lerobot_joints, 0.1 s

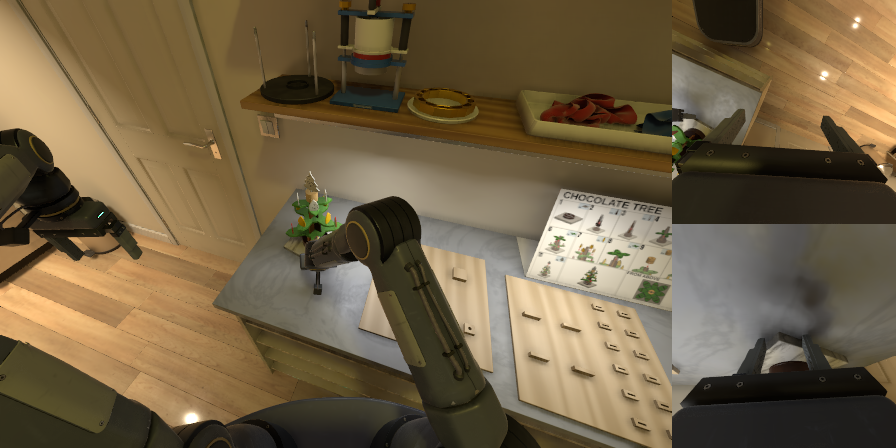R joints -34 69 -12 85 -68 19 85, 588 44 879, 51 4 -86, -7 100 0, 52. L joints 4 11 -26 79 -13 82 -28, 400 464 1188, 0 0 -100, 0 100 0, 110. Torso joints 595. Base. Camera 53 0 1611, 70 -2 -71, -3 -100 0
{"right_j1.pos": -33.7, "right_j2.pos": 68.9, "right_j3.pos": -12.2, "right_j4.pos": 84.6, "right_j5.pos": -67.9, "right_j6.pos": 19.2, "right_j7.pos": 85.0, "right_grip.pos": 47, "left_j1.pos": 3.5, "left_j2.pos": 11.1, "left_j3.pos": -25.7, "left_j4.pos": 78.6, "left_j5.pos": -13.0, "left_j6.pos": 81.9, "left_j7.pos": -27.7, "left_grip.pos": 100, "t1.pos": 595.4, "forward.pos": 0.0, "left.pos": 0.0, "turn_left.pos": 0.0}

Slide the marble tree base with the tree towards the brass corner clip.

{"right_j1.pos": -32.8, "right_j2.pos": 69.2, "right_j3.pos": -11.7, "right_j4.pos": 83.3, "right_j5.pos": -67.5, "right_j6.pos": 19.7, "right_j7.pos": 83.9, "right_grip.pos": 47, "left_j1.pos": 3.5, "left_j2.pos": 11.1, "left_j3.pos": -25.7, "left_j4.pos": 78.6, "left_j5.pos": -13.0, "left_j6.pos": 81.9, "left_j7.pos": -27.7, "left_grip.pos": 100, "t1.pos": 595.4, "forward.pos": 0.0, "left.pos": 0.1, "turn_left.pos": 0.0}
